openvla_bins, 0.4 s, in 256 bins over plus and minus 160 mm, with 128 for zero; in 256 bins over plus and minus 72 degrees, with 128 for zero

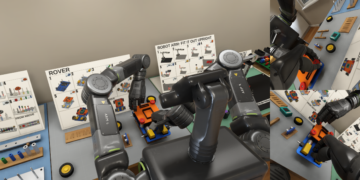R 100 184 860, -2 76 64, -44 -58 68, 0, tips 16 37 125, 16 57 126, 6 44 74, -9 40 67, -21 39 60. L -6 79 929, 0 77 63, 17 -62 76, 16, tips 16 -31 126, 22 -61 126, 3 -63 126, -11 -43 56, -22 -42 51. Base. Camera 758, 0 -77 -64

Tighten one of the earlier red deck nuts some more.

128 128 128 128 128 128 0 127 128 128 128 128 128 128 128 128 128 128 128 128 128 128 128 128 128 128 128 128 102 129 146 129 127 119 129 128 125 129 128 128 128 128 128 128 128 128 128
